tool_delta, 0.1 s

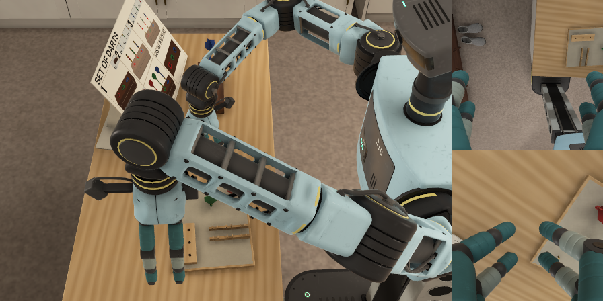R -69 1079 902, -1 100 1, 54 2 -84, 23, tips 18 -20 131, 19 19 131, -19 20 131, -19 -19 131. L -90 669 395, 0 100 0, -3 0 100, 112, tips 19 66 131, 19 -66 131, -19 -66 131, -19 66 131. Base. Camera 1194, -1 78 63, 100 1 0

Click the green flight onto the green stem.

R463563517499500482499t500500500i500500501m500499500r500500499 L500500500500500500500 B500500500
